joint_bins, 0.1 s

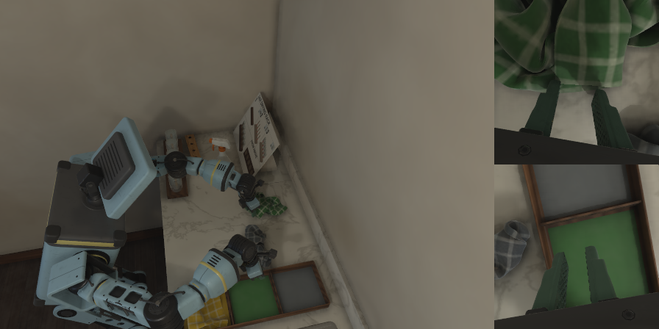R joints 138 43 -109 83 -86 73 40, 637 -291 154, 34 0 -94, 0 -100 0, 20. L joints 118 -1 -111 34 -77 77 54, 691 90 22, 13 5 -99, 34 -94 0, 35. Torso joints 424. Base. Camera 432 -929 1396, 16 68 -71, 98 -22 1

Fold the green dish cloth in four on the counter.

128 128 128 128 128 128 128 47 135 136 127 146 123 121 130 83 128 128 128 128
